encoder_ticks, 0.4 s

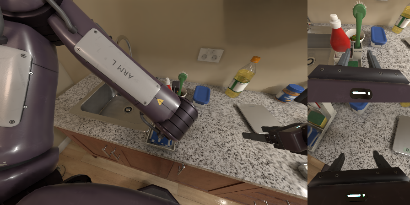R joints 140 98 -109 137 -81 11 -76, 407 -293 167, 49 29 -82, 51 -86 0, 81. L joints 137 5 -118 128 -70 -32 27, 494 4 172, 88 -10 -46, -11 -99 0, 47. Torso joints 703. Base. Head 15 45. Camera 132 19 507, 68 18 -71, 26 -97 0
3644,3166,804,3603,1124,2172,1182,81,3610,2109,709,3505,1247,1678,2352,47,703,0,0,2048,2219,2559

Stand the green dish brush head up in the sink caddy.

3645,3166,804,3603,1124,2172,1182,81,3634,2187,780,3531,1254,1837,2288,59,703,0,0,2048,2219,2560
